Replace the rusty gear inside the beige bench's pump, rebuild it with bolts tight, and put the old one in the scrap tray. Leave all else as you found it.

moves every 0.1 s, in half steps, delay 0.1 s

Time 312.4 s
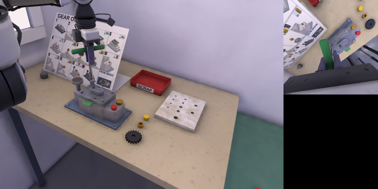C535 R458582414503600501554499416016e375534378

hold
R496504500
R497506502
R498506504
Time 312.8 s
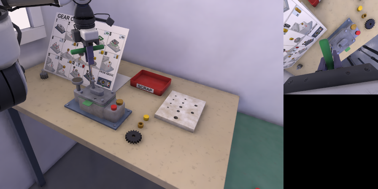C535 R458582414503600501554499416016e374534377

R498504504
R500504504
R500506504
R504506502
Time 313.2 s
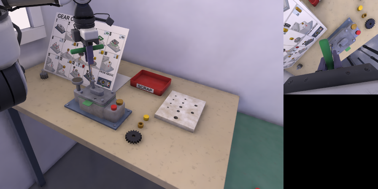C535 R458582415503600500554498416016e374534377

R504504502
R506504501
R507504500
R506506499
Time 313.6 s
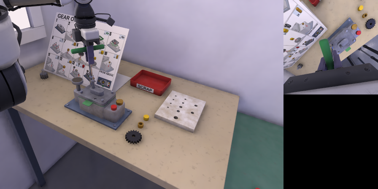C535 R458582415502600500554499416016e375534378

R503504498
R502504496
R500506496
R500506496
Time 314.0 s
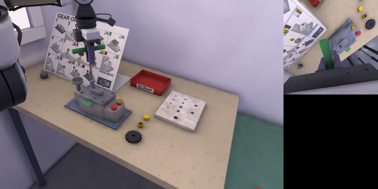C535 R459582415502600501554499416016e375533378

R500504496
R497504495
hold
R496506498
